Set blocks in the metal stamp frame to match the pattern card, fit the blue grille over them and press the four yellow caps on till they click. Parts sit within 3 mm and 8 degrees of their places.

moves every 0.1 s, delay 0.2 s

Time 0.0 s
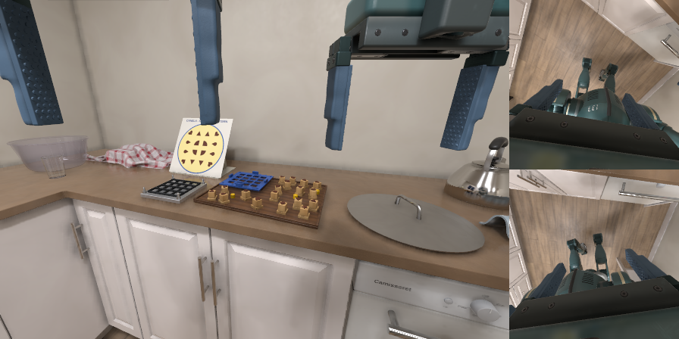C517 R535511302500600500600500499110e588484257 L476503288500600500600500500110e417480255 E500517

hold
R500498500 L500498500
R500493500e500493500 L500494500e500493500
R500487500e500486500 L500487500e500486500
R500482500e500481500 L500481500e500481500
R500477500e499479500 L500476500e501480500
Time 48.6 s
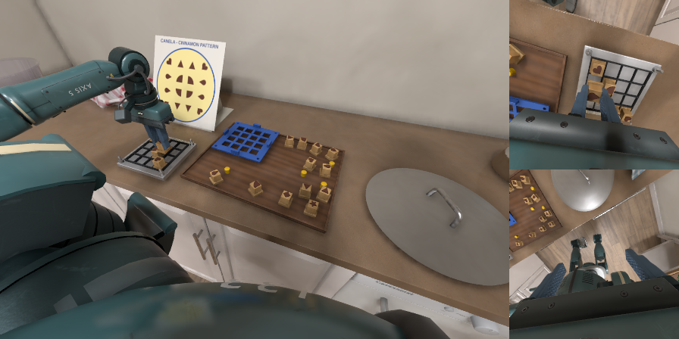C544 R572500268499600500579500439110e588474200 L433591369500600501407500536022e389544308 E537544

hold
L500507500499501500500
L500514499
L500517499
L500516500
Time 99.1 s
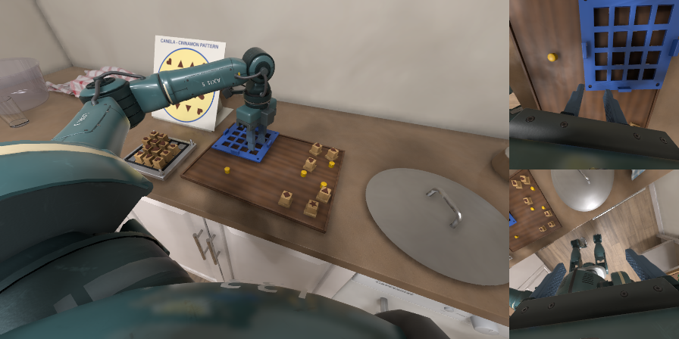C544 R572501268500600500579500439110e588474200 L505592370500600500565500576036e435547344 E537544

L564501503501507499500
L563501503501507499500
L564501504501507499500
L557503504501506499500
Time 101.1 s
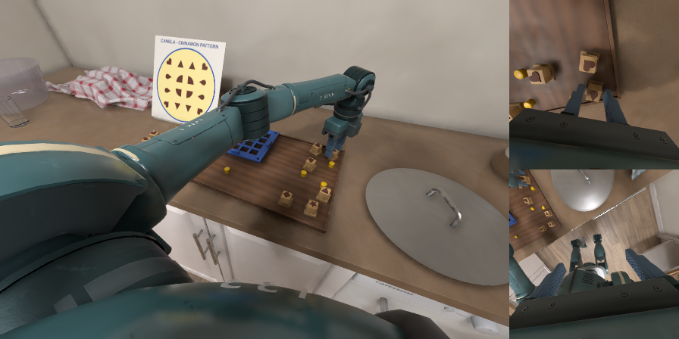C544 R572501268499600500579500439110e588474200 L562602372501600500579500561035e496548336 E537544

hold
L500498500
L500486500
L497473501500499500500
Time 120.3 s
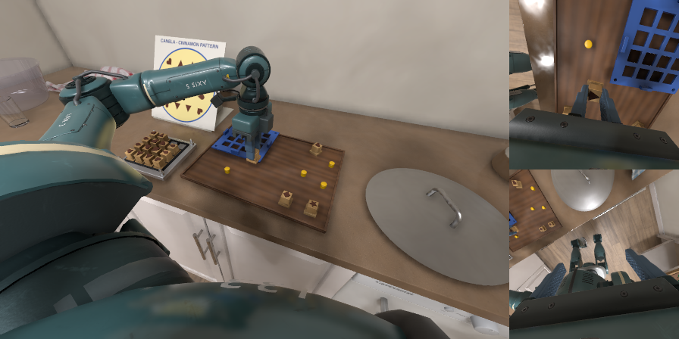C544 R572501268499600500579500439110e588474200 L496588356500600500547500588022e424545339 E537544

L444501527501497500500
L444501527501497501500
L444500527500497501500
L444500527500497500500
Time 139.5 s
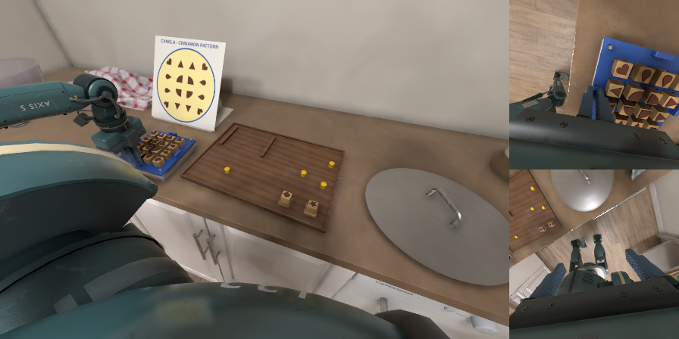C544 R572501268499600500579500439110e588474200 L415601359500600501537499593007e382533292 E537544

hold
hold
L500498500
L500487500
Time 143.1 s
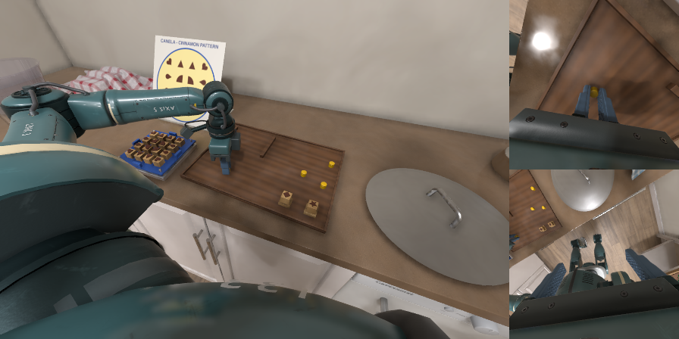C544 R572501268499600500579500439110e588474200 L480605357500600500505500600015e409546331 E537544

L498473500e498491499
L484466502500499500500
L468468503
L453479505500499500500
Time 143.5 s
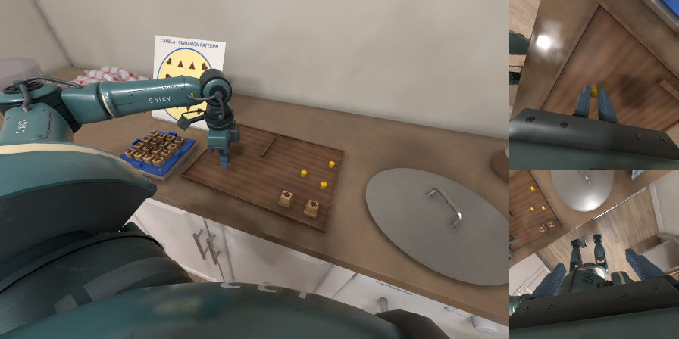C544 R572501268499600500579500439110e588474200 L479597357500600500505500600015e409544330 E537544

L444493506500498500500
L440499507
L440500507500499501500
L441500507500498501500
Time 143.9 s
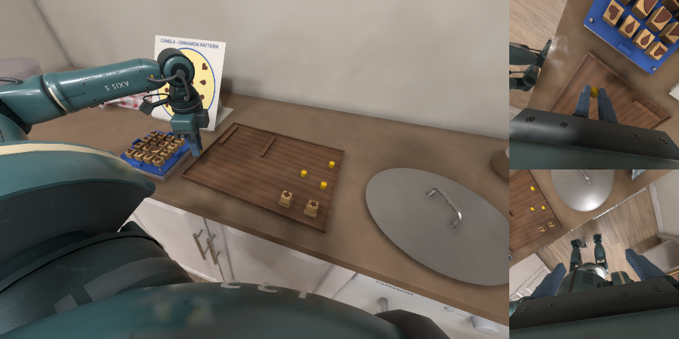C544 R572500268499600500579500439110e588474200 L458589360501600500503500600015e397539319 E537544

L440500506
L440500506500498500500e486495471
L440500507e489498475
L440500507500499501500e492498480
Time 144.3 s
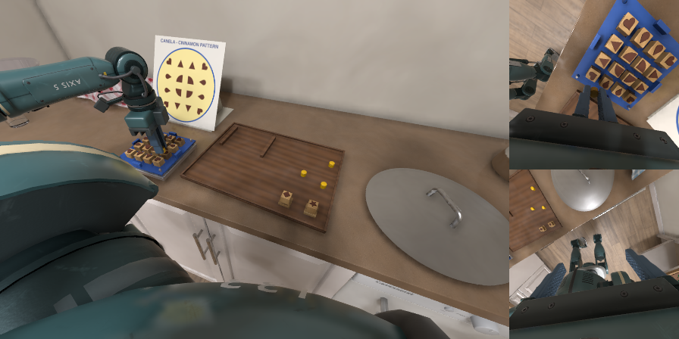C544 R572500268499600500579500439110e588474200 L432589363500600500501500600015e387535304 E537544

L442500506500498501500
L452501505
L464503504
L478504503
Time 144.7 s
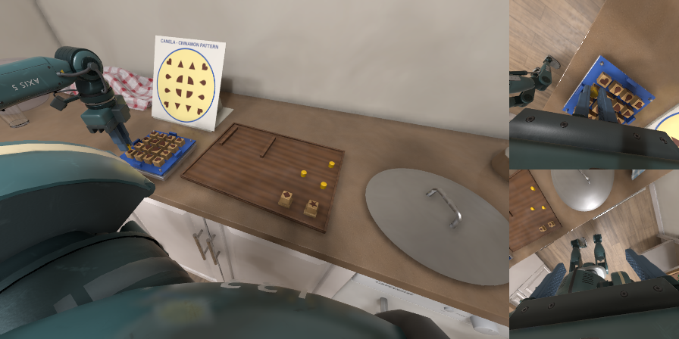C544 R572501268499600500579500439110e588474200 L406590366501600500498500600015e383534295 E537544

L489504501
L496503501
L499503500
L500503500
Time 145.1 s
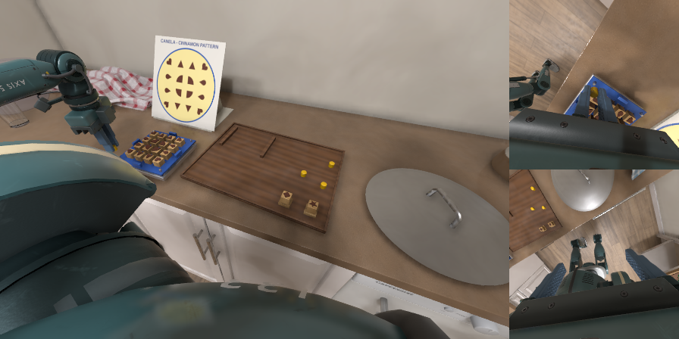C544 R572501268499600500579500439110e588474200 L398591367500600500498500600015e383533293 E537544

hold
hold
hold
L501505500
L501510500501500500500
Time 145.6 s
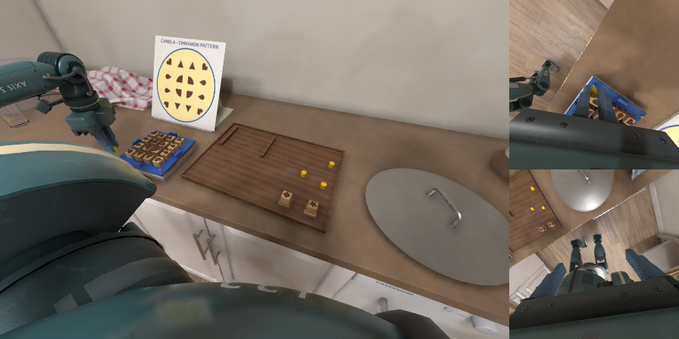C544 R572501268499600500579500439110e588474200 L398592367500600500498500600015e383533293 E537544

L501511500
L500510500
L500508500
L500506500
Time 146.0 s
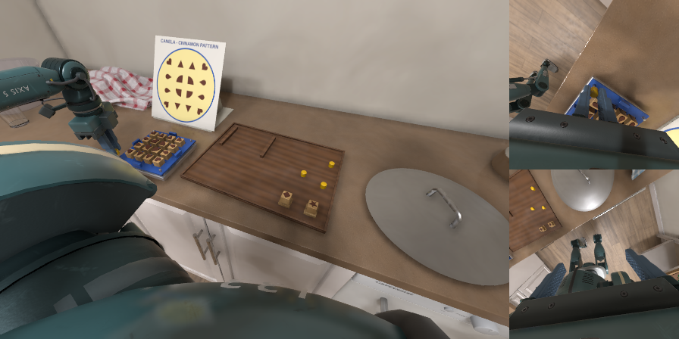C544 R572501268499600500579500439110e588474200 L398595367500600501498499600015e383533293 E537544

L500505500
L500504500
hold
hold
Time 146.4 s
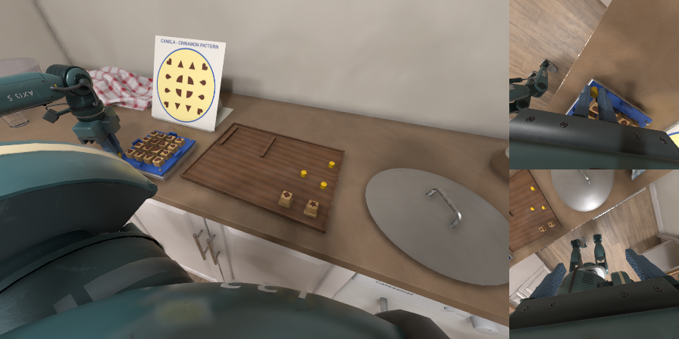C544 R572501268499600500579500439110e588474200 L398598367500600501498499600015e383533293 E537544

hold
L500502500
L500505500
L500507500
L500509500e500504501
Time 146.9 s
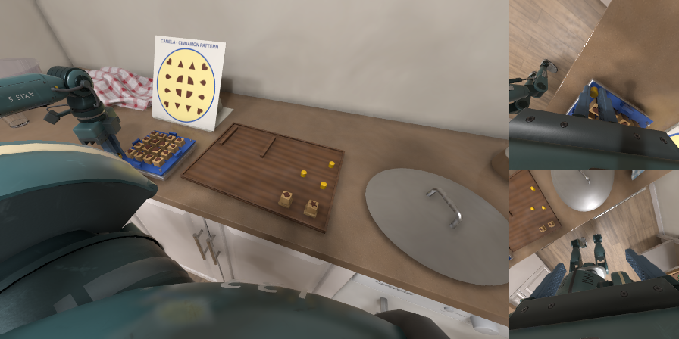C544 R572501268499600500579500439110e588474200 L398599367500600501498499600015e383533293 E537544

L500509500
L500509500499500500500
L500508500
L500506500
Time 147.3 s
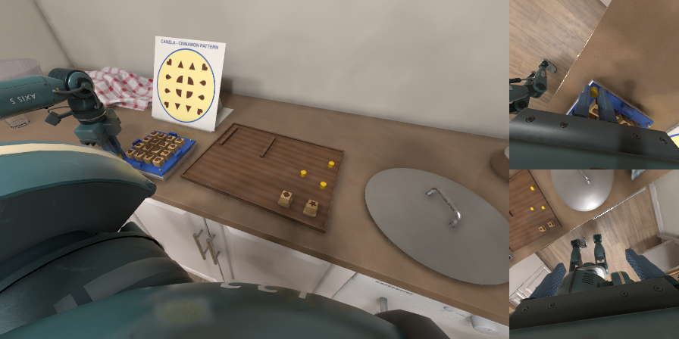C544 R572501268499600500579500439110e588474201 L398600367500600502498498600015e383534294 E537544

hold
hold
hold
L500502500
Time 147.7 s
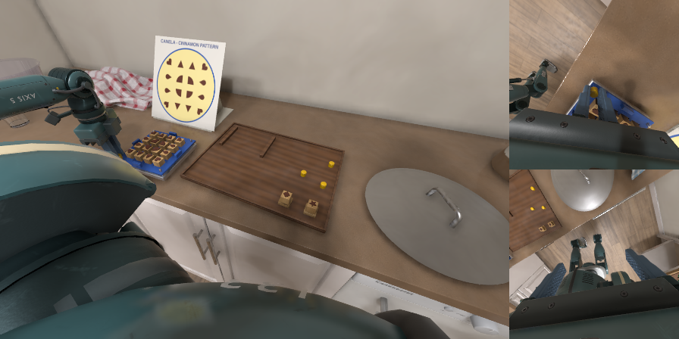C544 R572501268499600500579500439110e588474201 L398600367500600501498499600015e383534294 E537544

L500499500
hold
L500498500
hold
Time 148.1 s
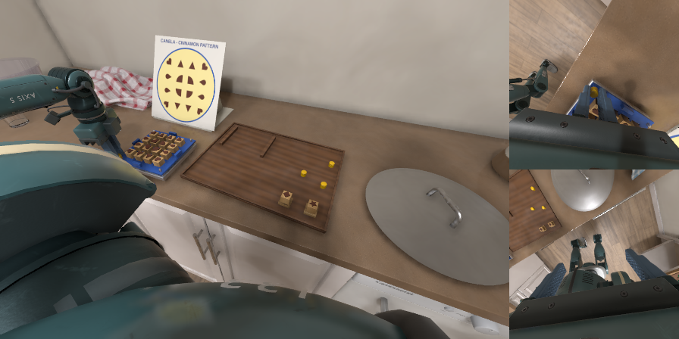C544 R572500268499600500579500439110e588474200 L398600367500600500498500600015e383534293 E537544

hold
L500498500500500500510
L500498500500500500506
hold
hold
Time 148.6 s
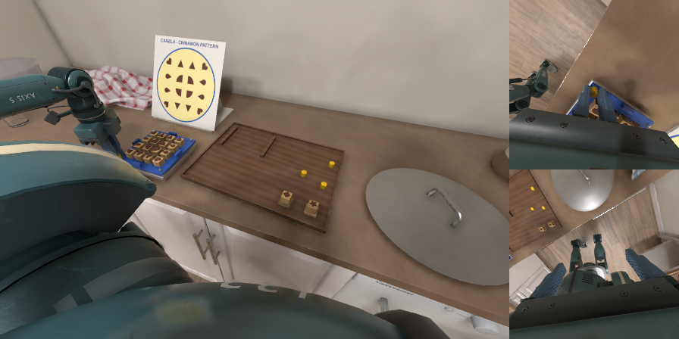C544 R572500268500600500579500439110e588474200 L398599367500600501498499600020e383534293 E537544

L501493500
L501480500
L513474498
L535480495
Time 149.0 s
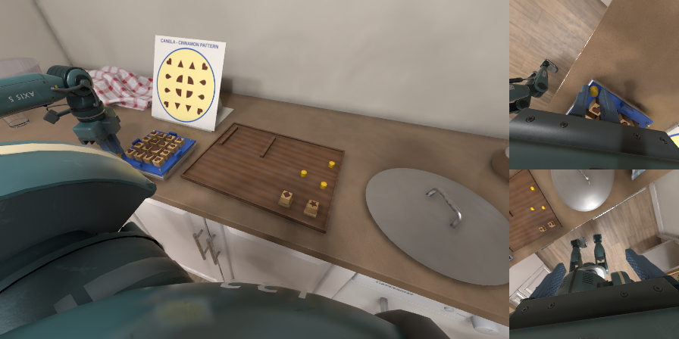C544 R572501268500600500579500439110e588474200 L398598367500600500498500600021e383534293 E537544

L551489492500501500505e502503507
L558497491e504506513
L559500491
L560502491499501500500
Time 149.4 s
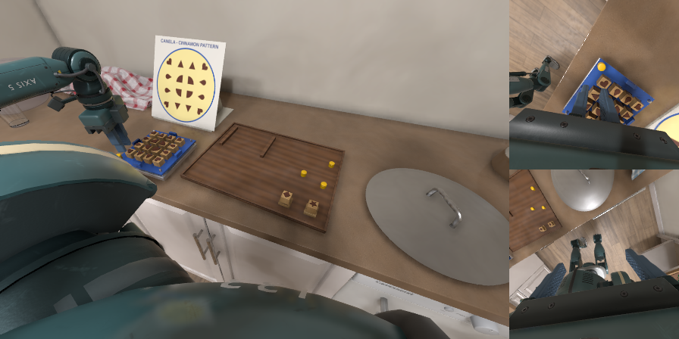C544 R572501268500600500579500439110e588474200 L411589365500600501498499600023e383533294 E537544

L560502490
L560502490500501499500
L560502491500501499500
L560502491
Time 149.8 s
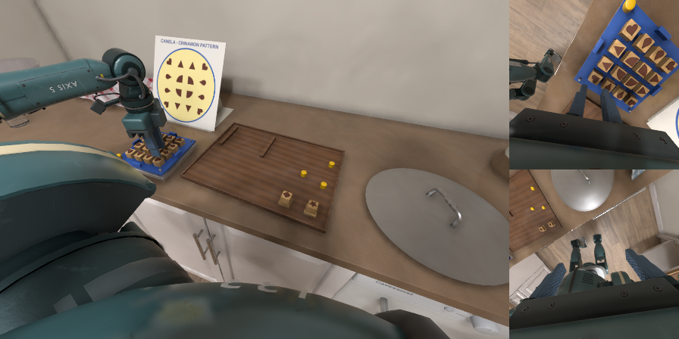C544 R572501268500600500579500439110e588474200 L437590361499600500500500600026e387535304 E537544

L560502491
L559502490500501500500
L559502490
L560502491500501499500e541509536
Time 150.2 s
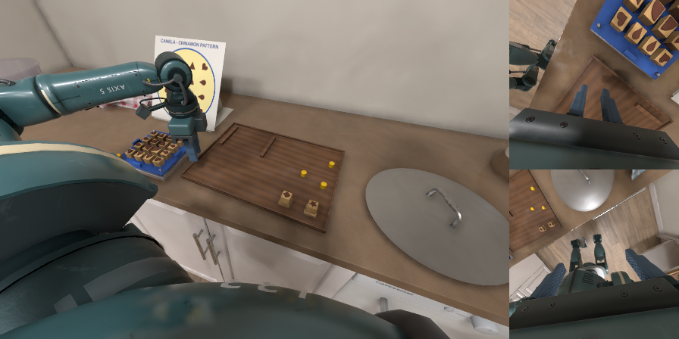C544 R572501268500600500579500439110e588474200 L463591356500600500500500600026e397540319 E537544

L560501492500501499500
L559501491500501500500
L559502490
L560502491500501499500
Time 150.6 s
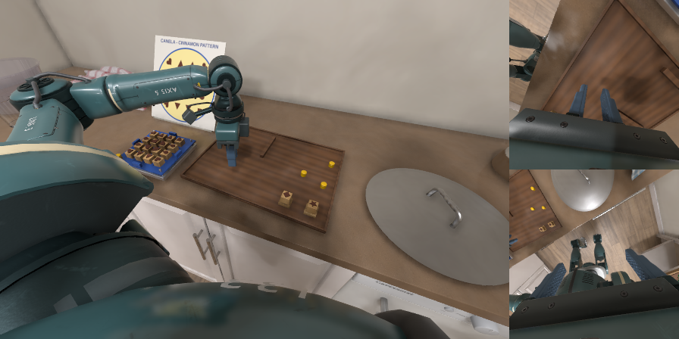C544 R572501268500600500579500439110e588474200 L489591352500600501502499600026e416544335 E537544

L559502491
L559502491500501500500
L560502491500501500500
L560502491e559500502
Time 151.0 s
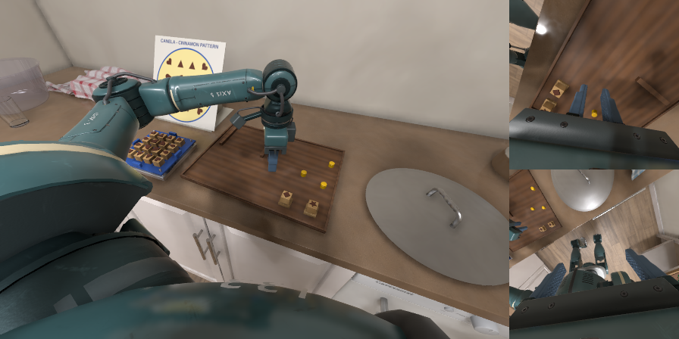C544 R572501268500600500579500439110e588474200 L515592348500600500503500600026e440547345 E537544

L553504492500501499500e551499498
L541507494e540501496
L527508496e526503496
L515506499e511501498
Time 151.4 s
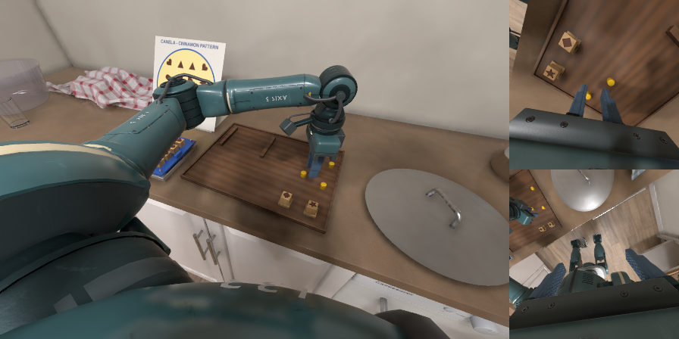C544 R572501268500600500579500439110e588474200 L540593343499600500504500600026e465548346 E537544

L506504500e504501499
L501502500
L500501500
hold
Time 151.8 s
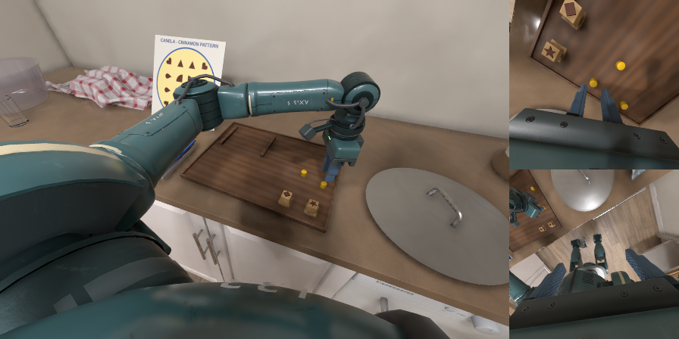C544 R572500268499600500579500439110e588474200 L548595342500600500505500600026e473548345 E537544

hold
hold
L498508500
L497516499500501500500
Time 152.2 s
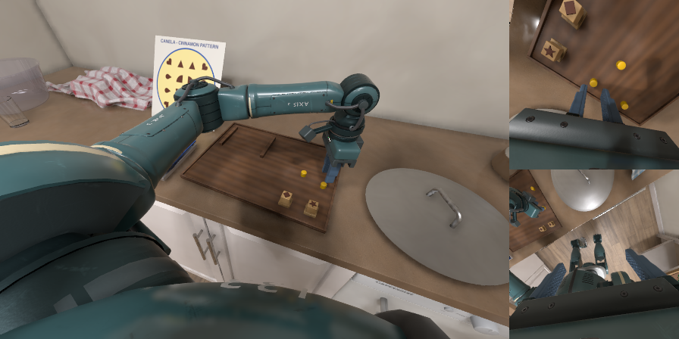C544 R572501268500600500579500439110e588474200 L548596342500600500505500600026e473549345 E537544

L498519499
L500517500
L500512500
L500506500500500500482
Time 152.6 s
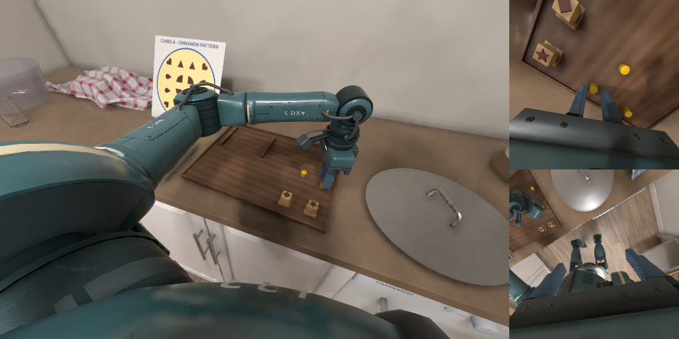C544 R572501268499600500579500439110e588474200 L547602342500600500505500600026e472552344 E537544

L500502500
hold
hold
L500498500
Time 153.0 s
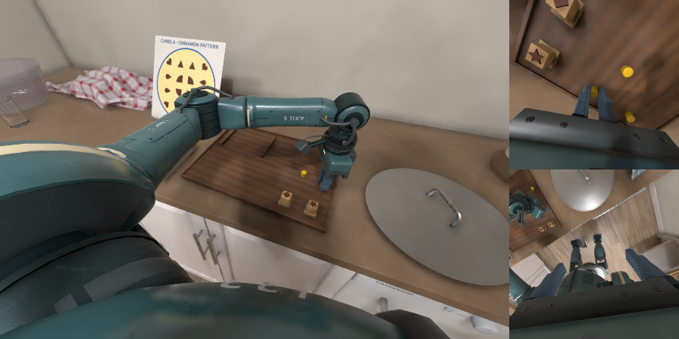C544 R572501268499600500579500439110e588474200 L547605342500600500506500600015e472553344 E537544

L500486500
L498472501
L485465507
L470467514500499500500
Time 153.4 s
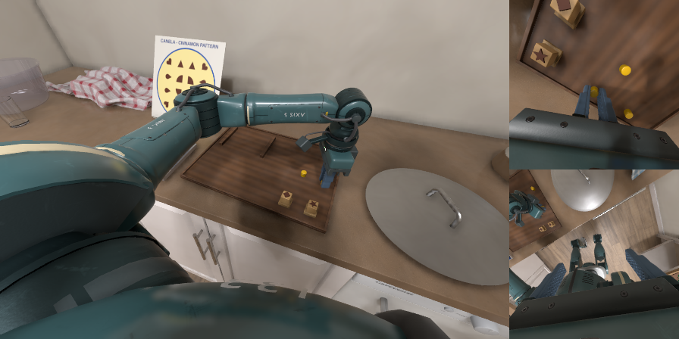C544 R572501268499600500579500439110e588474200 L547601342500600500505500600015e472552344 E537544

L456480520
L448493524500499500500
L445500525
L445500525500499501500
